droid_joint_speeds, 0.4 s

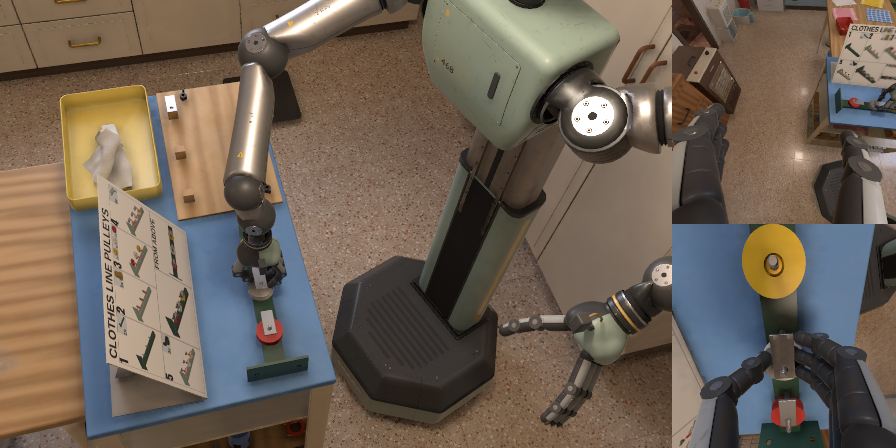R joints 68 17 -97 70 -69 -15 -18, 538 -82 58, 0 2 -100, -94 35 1, 25, tips 0 -23 145, 23 20 147, 0 20 147, -23 19 147. L joints 50 139 -61 138 -18 13 -173, 392 475 467, 72 -15 -68, -27 -96 -7, 126, tips 0 76 145, 23 -74 147, 0 -74 147, -23 -74 147. Torso joints 944. Base. Camera 912 602 1431, -36 -43 -83, -82 56 7

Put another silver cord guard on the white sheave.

[0.00, 0.00, 0.00, 0.00, 0.00, 0.00, 0.00, 0.66, 0.000, -0.024, 0.000, 0.000, 0.019, 0.001, 0.000, 0.026, 0.000, 0.000, 0.021, 0.000, 0.00, 0.00, 0.00, 0.00, 0.00, 0.00, 0.00, 0.00, 0.000, 0.000, 0.000, 0.000, 0.000, 0.000, 0.000, 0.000, 0.000, 0.000, 0.000, 0.000, 0.000, 0.000, 0.000, 0.000]
